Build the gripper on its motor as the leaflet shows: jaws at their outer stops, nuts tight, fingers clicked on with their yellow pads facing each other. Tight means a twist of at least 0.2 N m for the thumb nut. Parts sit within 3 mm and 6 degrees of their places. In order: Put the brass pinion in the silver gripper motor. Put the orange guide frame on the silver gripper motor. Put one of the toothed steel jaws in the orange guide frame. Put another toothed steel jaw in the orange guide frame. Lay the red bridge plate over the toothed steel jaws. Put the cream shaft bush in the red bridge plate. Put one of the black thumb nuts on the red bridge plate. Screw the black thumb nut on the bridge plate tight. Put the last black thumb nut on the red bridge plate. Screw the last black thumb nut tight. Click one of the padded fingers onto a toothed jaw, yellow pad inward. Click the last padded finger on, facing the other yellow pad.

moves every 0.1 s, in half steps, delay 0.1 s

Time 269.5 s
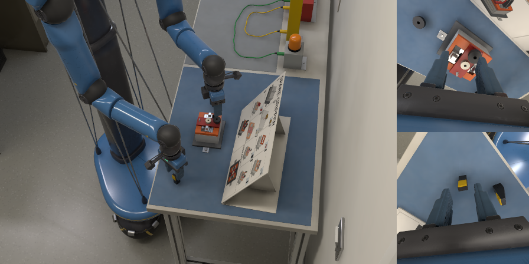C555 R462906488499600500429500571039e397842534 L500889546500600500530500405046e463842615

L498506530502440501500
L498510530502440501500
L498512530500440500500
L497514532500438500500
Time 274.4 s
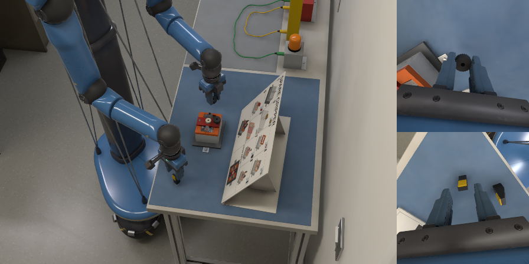C555 R462906488499600500429500571039e397842534 L497907570500600500574500567026e451841635

L472440441500444500500
L473452439499444502500
L473464439499444502500
L472474441499444502500
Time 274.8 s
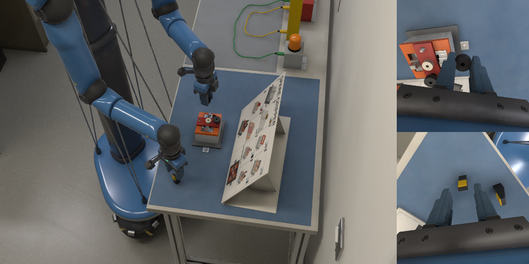C555 R462906488499600500429500571039e397842534 L491893557501600500541500591026e456842629

L473492443499444502500
L476508447500448500500
L482520461500464500500
L490526479499482502500
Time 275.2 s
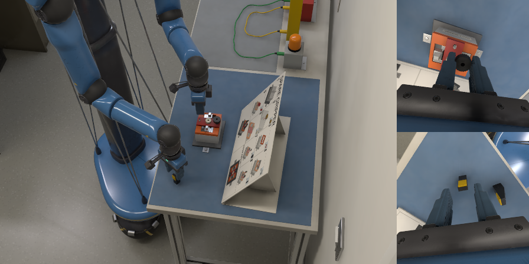C555 R462906488499600500429500571039e397842534 L485891545501600500501500600026e461843620

L497518494499492502500
L498506499
hold
hold
